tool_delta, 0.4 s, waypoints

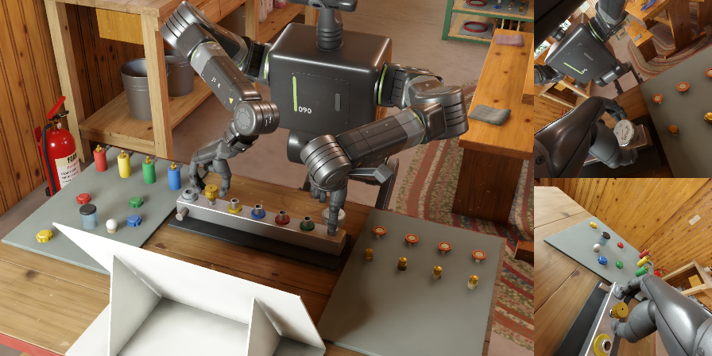R -122 808 1166, -1 100 0, -90 -1 44, 38, tips 15 20 124, 24 73 126, 6 74 125, -10 41 65, -22 39 59. L 139 798 1058, 0 100 0, -19 0 -98, 58, tips 15 -10 124, 24 -83 126, 7 -84 126, -10 -41 65, -22 -39 58. Base. Camera 896, 0 56 83, 100 0 0

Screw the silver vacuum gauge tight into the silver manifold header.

R499500500500500429499t500500500i499500499m500501499r500500501l500500501 L500499500500499429501t500501500m500500500r500500500l501500502 B500500500
